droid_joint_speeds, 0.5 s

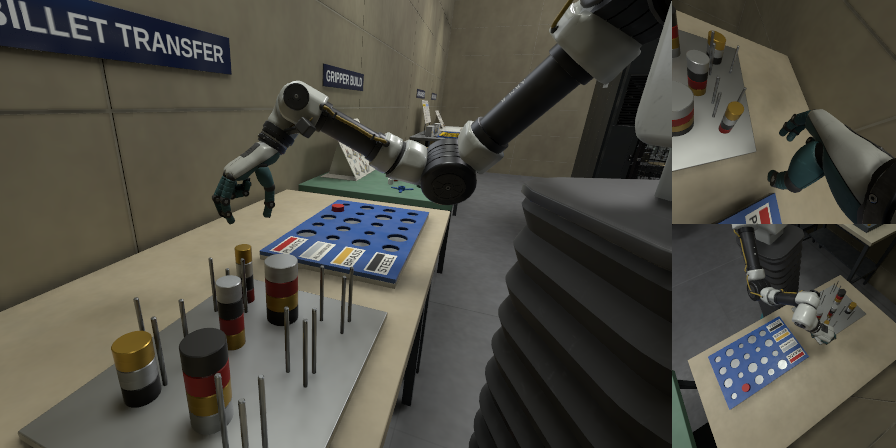R joints 25 28 93 44 -83 -23, 537 -346 128, 0 0 -100, 89 46 0, 56, tips 15 11 124, 24 83 125, 6 82 125, -10 40 66, -22 39 59. Torso joints 457. Base. Camera 368 284 339, 0 -94 -34, -100 -1 3

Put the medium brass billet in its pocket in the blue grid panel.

[0.32, -0.57, -0.19, -0.23, -0.37, -0.54, 0.41, 0.000, 0.000, 0.000, 0.000, 0.000, 0.000, 0.000, 0.000, 0.000, 0.000, 0.000, 0.000, 0.000, 0.000, 0.000, 0.000, 0.000, 0.000, 0.000]
